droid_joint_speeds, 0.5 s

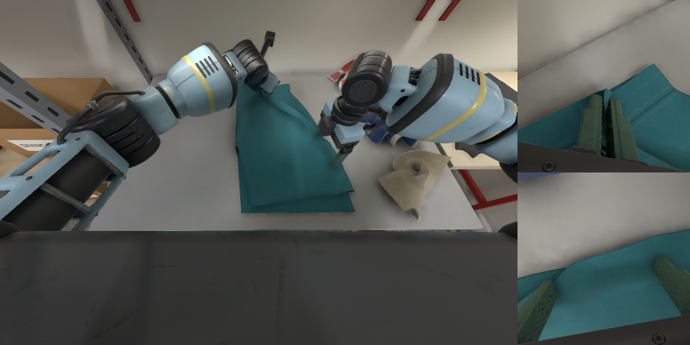R joints 107 43 -78 108 78 -94 -39, 499 -195 781, 0 -1 -100, -98 -22 0, 100. L joints 107 3 -78 54 44 -50 -164, 762 -29 798, 67 -26 -70, -58 -77 -27, 6. Torso joints 310. Base. Head 0 63. Camera 207 0 1190, 46 0 -89, 0 -100 0

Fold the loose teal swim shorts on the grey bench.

[0.01, 0.14, 0.04, -0.02, 0.03, 0.00, -0.16, 0.09, 0.00, 0.00, 0.00, 0.00, 0.00, 0.00, 0.00, 0.94, 0.000, 0.000, 0.000, 0.000, 0.00, 0.00]
